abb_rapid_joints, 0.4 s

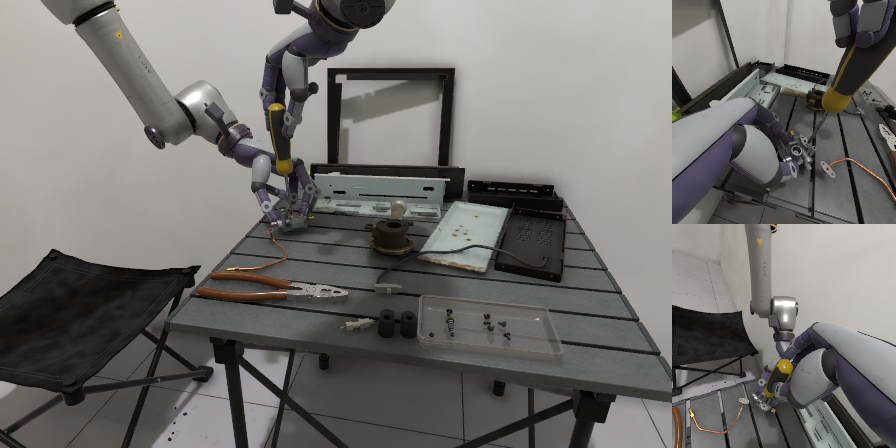R joints 0 72 83 -130 -32 62, 568 25 184, -12 14 -98, 25 96 11, 15, tips 14 36 136, 24 70 138, 6 65 137, -11 28 71. L joints 17 95 62 -112 -35 83, 601 62 23, -30 -55 -78, -88 48 0, 30, tips 17 -29 136, 24 -73 137, 5 -79 137, -11 -28 70. Camera 145 -487 320, 66 63 -40, 69 -72 -1
T_ROB_R: MoveAbsJ [-0.3,72.4,82.5,-129.8,-31.6,62.0], vmax, fine, tool0;
T_ROB_R: g_MoveTo 15.0;
T_ROB_R: Set_thumb [14.4,35.5,135.8];
T_ROB_R: Set_index [24.1,69.6,137.9];
T_ROB_R: Set_middle [5.5,64.5,137.1];
T_ROB_R: Set_ring [-11.0,27.6,70.6];
T_ROB_L: MoveAbsJ [17.0,94.6,61.7,-111.6,-34.6,83.0], vmax, fine, tool0;
T_ROB_L: g_MoveTo 30.4;
T_ROB_L: Set_thumb [17.3,-29.1,136.2];
T_ROB_L: Set_index [24.5,-73.4,136.8];
T_ROB_L: Set_middle [5.5,-78.6,137.3];
T_ROB_L: Set_ring [-11.0,-28.0,70.4];

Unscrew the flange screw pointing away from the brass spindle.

T_ROB_R: MoveAbsJ [-0.6,71.2,84.4,-126.7,-30.8,61.0], vmax, fine, tool0;
T_ROB_R: g_MoveTo 0.3;
T_ROB_R: Set_thumb [15.6,56.6,128.7];
T_ROB_R: Set_index [23.1,52.3,131.7];
T_ROB_R: Set_middle [5.5,60.6,135.6];
T_ROB_R: Set_ring [-10.9,27.4,70.8];
T_ROB_L: MoveAbsJ [17.1,95.2,61.3,-111.5,-34.6,82.6], vmax, fine, tool0;
T_ROB_L: g_MoveTo 15.3;
T_ROB_L: Set_thumb [13.3,-49.1,130.2];
T_ROB_L: Set_index [25.5,-69.4,135.8];
T_ROB_L: Set_middle [4.5,-62.1,131.2];
T_ROB_L: Set_ring [-11.0,-28.5,70.6];
